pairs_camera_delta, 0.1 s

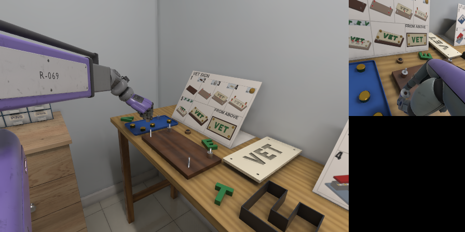R -123 7 816, 5 73 68, 98 10 -18, 0, tips 16 36 122, 15 65 123, 7 33 72, -8 29 66, -17 31 58. Base. Camera 391, 2 -93 -36

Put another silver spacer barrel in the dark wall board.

position x=+10 y=+15 z=-43 rotation rx=-0.3 ry=+0.2 rz=+0.0 thumb thumb_x=+1 thumb_y=+14 thumb_z=-5 index index_x=+2 index_y=-14 index_z=-3 middle middle_x=+0 middle_y=+0 middle_z=-1 ring ring_x=+0 ring_y=+0 ring_z=-3 little little_x=+1 little_y=+0 little_z=-1 | base forward=+0 left=+0 turn_left=+0.0
